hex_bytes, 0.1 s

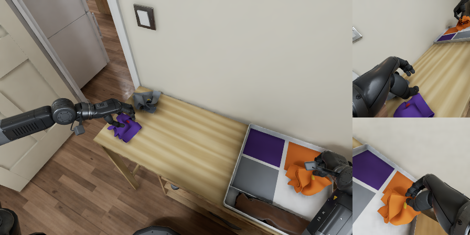R 452 675 244, 2 100 6, 45 -6 89, 0, tips 14 37 124, 24 50 125, 6 51 125, -10 43 56, -22 42 51. L -229 621 439, 40 91 6, -78 38 -51, 37, tips 15 -21 124, 24 -72 126, 6 -73 125, -10 -41 66, -21 -39 60. Base. Camera 1613, -4 81 58, 100 5 0

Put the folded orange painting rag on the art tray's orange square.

7FA8828547C97FF7FFFFF8008008008008008008008008008008008008008008008008008008008008009DA800800800800800800800800800800800800800800800800800800
